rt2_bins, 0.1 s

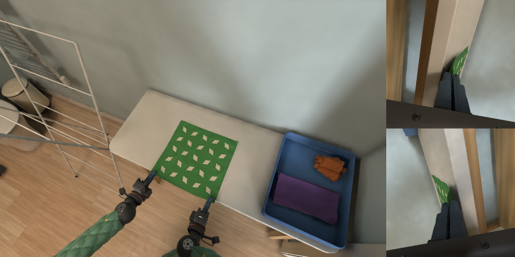R 505 26 22, 95 0 -31, -31 0 -95, 2. L 505 318 21, 95 0 -31, 31 0 95, 2. Base. Camera 368 -44 953, 41 27 -87, 43 -90 -8

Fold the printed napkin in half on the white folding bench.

0 131 128 131 127 139 128 255 131 128 131 128 138 128 255 128 128 128
